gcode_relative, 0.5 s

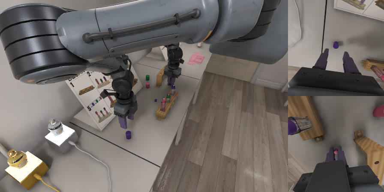R 286 -219 832, 0 0 -100, 99 -11 0, 13. L 323 246 913, 0 0 -100, 1 -100 0, 46. Camera 46 624 1440, 35 -68 -64, -89 -46 0

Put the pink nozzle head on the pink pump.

T1 G91 G1 X-0.9 Y3.9 Z70.0 A0.1 B-0.1 C-0.5 S7.9
